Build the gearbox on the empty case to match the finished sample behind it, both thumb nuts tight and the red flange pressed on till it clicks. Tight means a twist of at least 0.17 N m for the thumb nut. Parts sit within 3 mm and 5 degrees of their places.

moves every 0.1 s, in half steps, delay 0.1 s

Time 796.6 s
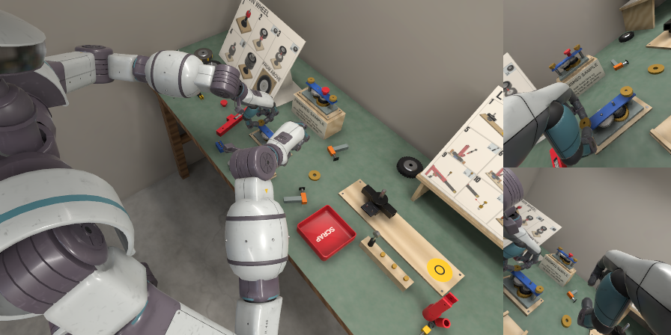C554 R529704413530589535559454567015t524533633i525584635m509554593e498722273 L506739473500600500411500454007t526461632i527423634m509444579e370688489

hold
L500500500
hold
hold
hold
L500500500t501485494
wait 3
Lt501486494i502514493
Lt500493497i501507497
Lt501500500i500501500
Lt500501500i500499500
hold
Lt500501500
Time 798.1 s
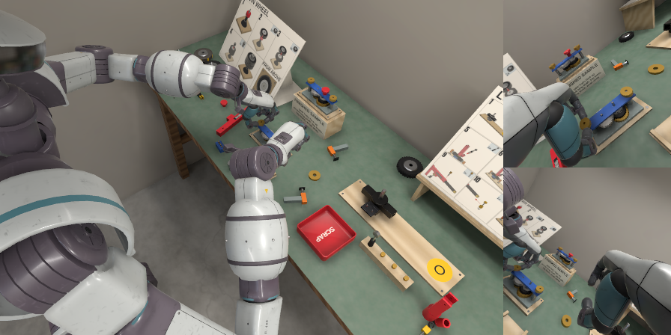C554 R529704413530589535559454567015t524533633i525584635m509554593e498722273 L506739473500600500411500455011t525464633i526421634m509444579e370688489

Li500499500
Lt500504501i500497500
Lt500504500
Lt500502500i500497500m500500501
Lm500501506
Lt499499500i499499500m500500507
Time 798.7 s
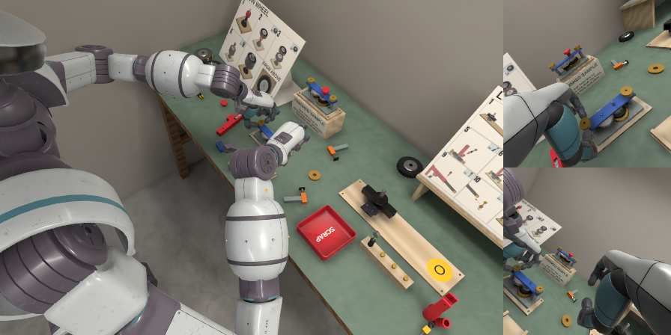C554 R529704413530589535559454567015t524533633i525584635m509554593e498722273 L506739473500600500411500455016t525467633i526418635m509444579e370688489

Lm500500507
L500498500m500500507
L500496498i500499501m500501506
L506494488m500501505
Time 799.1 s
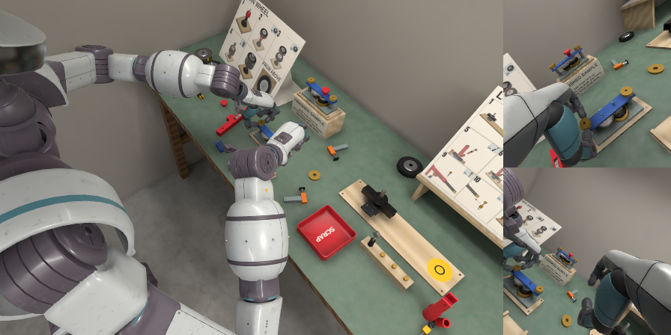C554 R529704413530589535559454567015t524533633i525584635m509554593e498722273 L506739473500600500411500455015t524466633i526417635m509445589e370688489

L512496474
L526500476
L538502492
L526500512
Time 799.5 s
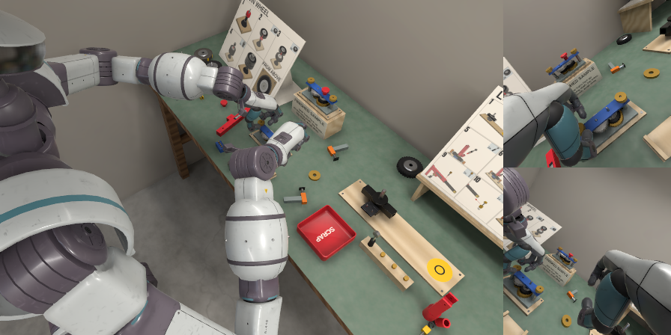C554 R528704413530589535559454567015t524533633i525584635m509554593e498722273 L510739469500600500411500455015t524466633i526417635m509446593e373689488

L496500520
L474500526
L472500534
L484500542t495499500
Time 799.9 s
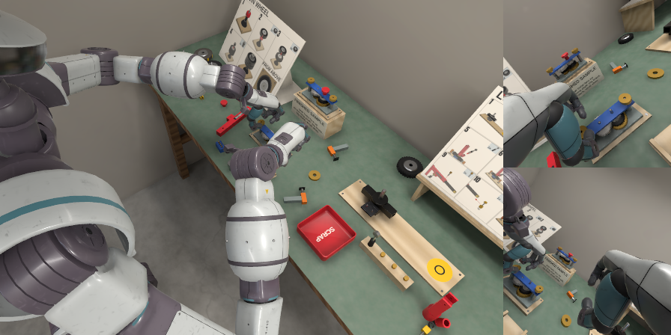C554 R529704412530589535559454567015t524533633i525584635m509554593e498722273 L509738471500600500411500455016t528468634i526417635m509446593e374689488

L496502550
L484502530500502502500t495497498
L452502492e454482510
L450500468500500500500t501499500e458488506
